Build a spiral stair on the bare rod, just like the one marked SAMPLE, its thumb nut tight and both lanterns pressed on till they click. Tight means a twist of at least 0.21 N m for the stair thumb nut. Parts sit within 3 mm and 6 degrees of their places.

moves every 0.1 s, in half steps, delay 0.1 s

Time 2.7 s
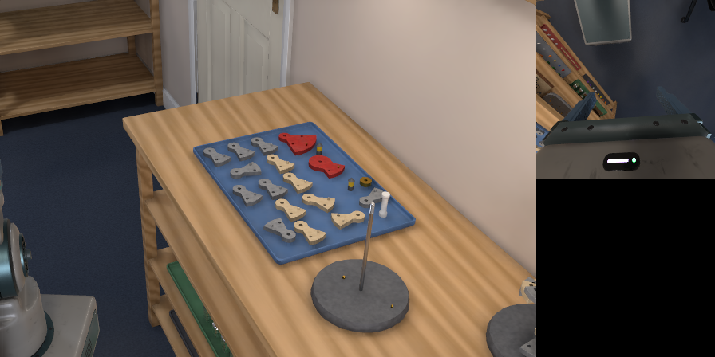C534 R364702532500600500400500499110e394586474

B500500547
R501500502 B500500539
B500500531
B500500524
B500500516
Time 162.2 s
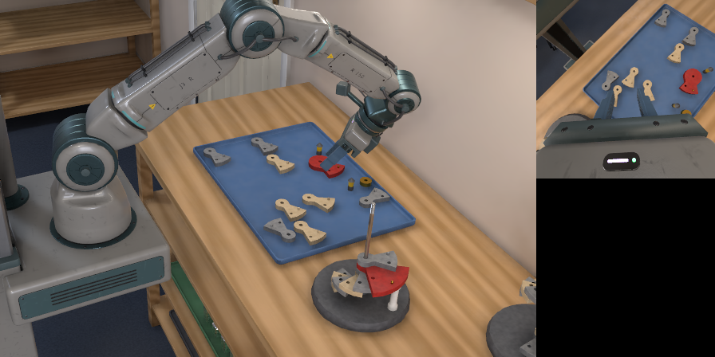C534 R538714584446582518532500595040e498622549

R479572567500510500500
R479572565500508500500
R482568561502508499500
R483564556502508499500
R489556536
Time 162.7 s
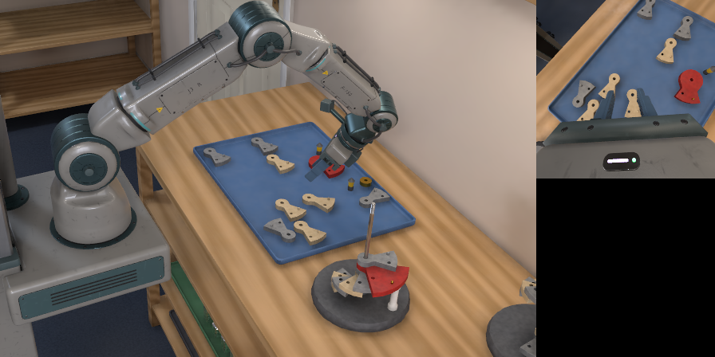C534 R533733601447582523540500592040e501630558

R494546517
R499532505
R498520501
R499510498
R501506497
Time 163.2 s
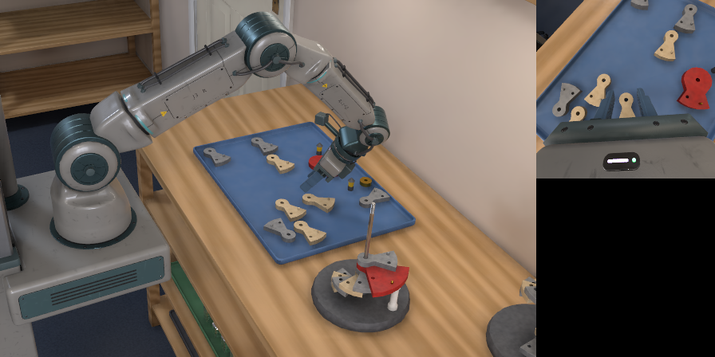C534 R531743605447582524541500591040e504637561

hold
R502502499
hold
hold
hold
R500516500
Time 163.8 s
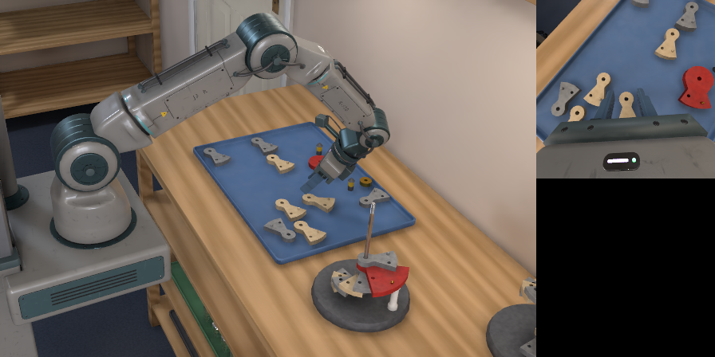C534 R532743604448582524541500591040e504637561

R500532500
R500536500
R500530500
R500524500
R502516499
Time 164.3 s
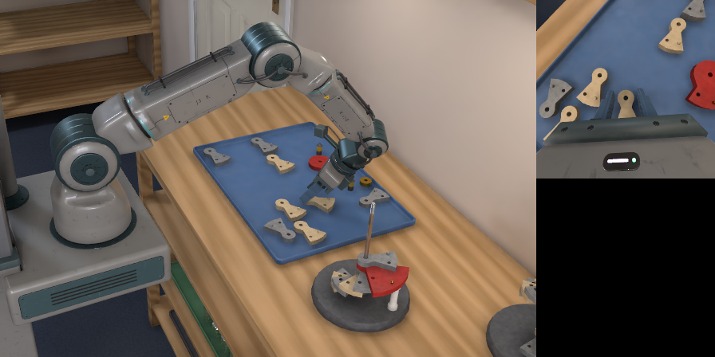C534 R531751604447582524541500591040e506642562

R502508499
hold
hold
R500500500500502500481
hold
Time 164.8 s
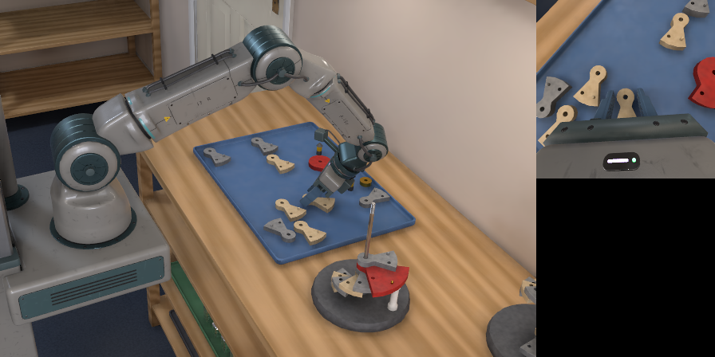C534 R532752604448582524541500591040e507643562

hold
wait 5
R500482500
R501462497500498500500
R501442490500496500500
R504432479500494500500
